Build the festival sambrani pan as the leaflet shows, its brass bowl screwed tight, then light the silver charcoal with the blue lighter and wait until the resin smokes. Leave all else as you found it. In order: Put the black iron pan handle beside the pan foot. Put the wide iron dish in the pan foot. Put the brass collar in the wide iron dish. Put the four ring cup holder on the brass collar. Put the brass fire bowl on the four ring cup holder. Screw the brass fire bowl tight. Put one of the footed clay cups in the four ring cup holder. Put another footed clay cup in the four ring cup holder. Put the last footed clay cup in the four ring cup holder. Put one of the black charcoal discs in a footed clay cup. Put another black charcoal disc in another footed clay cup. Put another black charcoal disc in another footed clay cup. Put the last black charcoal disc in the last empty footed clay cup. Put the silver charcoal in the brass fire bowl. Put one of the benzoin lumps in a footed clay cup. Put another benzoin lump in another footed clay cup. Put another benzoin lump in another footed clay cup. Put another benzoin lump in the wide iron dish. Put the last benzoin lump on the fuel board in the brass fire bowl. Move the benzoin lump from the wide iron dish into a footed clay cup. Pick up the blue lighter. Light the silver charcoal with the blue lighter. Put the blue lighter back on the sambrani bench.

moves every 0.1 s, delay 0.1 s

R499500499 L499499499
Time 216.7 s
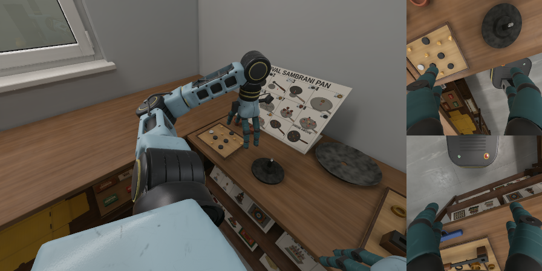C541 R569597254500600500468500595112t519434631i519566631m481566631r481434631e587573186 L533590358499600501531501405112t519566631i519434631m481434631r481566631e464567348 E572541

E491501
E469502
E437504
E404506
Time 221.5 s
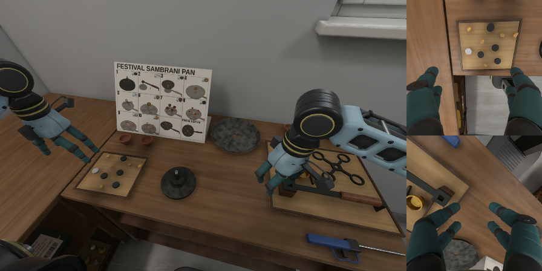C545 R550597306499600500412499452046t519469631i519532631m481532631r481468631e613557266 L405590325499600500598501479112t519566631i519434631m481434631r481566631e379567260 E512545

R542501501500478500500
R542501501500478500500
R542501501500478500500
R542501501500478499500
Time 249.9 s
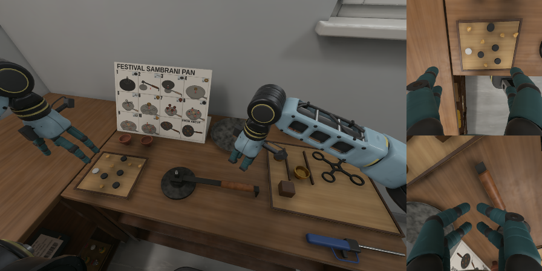C544 R532601328494600507431501427015t519484631i519515630m481515630r481485630e597560281 L405588328499600500598501478112t519566631i519434631m481434631r481566631e378564263 E512545

R511498511501521504500e505499497
R511499511501521504500e505499497
R511500512501521505500e506500496
R512501512501521505500
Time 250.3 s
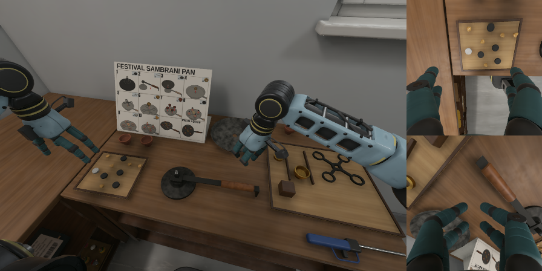C545 R535602330492599509418498443019t519482631i519517631m481517631r481482631e599562279 L405590325499600500598501479112t519566631i519434631m481434631r481566631e379567260 E512545

R512501512501521505500
R513501513500522505500
R513501513500522505500
R513501513501521505500
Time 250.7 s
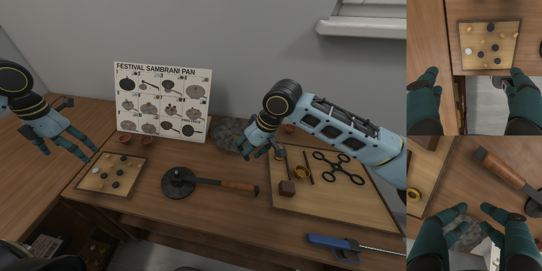C545 R539603336488599512406493467019t519482631i519517631m481518631r481482631e601563277 L405589325499600500598501479112t519566631i519434631m481434631r481566631e379567260 E512545

R512501513501521505500
R512501513501521504500
R512501513501521504500
R512501513501521505500
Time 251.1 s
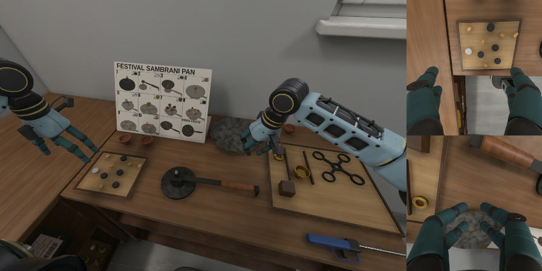C545 R543603341487598516401488490019t519482631i519517631m481518631r481482631e602564276 L405589325499600500598501479112t519566631i519434631m481434631r481566631e379567260 E512545

R512502512501521505500
R511502512501522505500
R510503511501522505500
R508503511501521505500
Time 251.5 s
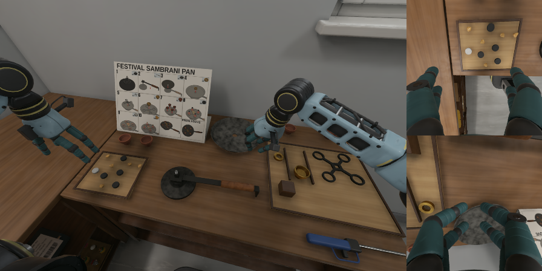C545 R546604345486597520403482515019t519482631i519517631m481518631r481482631e603565276 L405589325499600500598501479112t519566631i519434631m481434631r481566631e379567260 E512545

R508505511500521505500
R508506512500521506500
R507507512500520507500
R507507512499520507500e499503500
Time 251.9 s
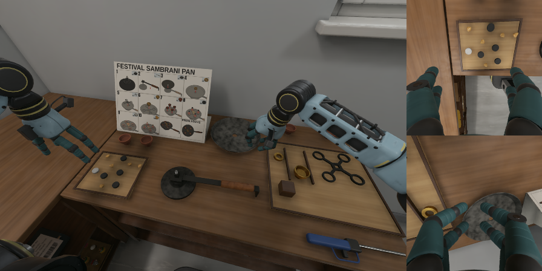C545 R548606349485596523409477535019t519482631i519517631m481518631r481482631e602566276 L405590325499600500598501479112t519566631i519434631m481434631r481566631e379567260 E512545

R505508511499520507500e498503500
R505508511499521507500e498503501
R504509511500521507500
R504509511500521508500
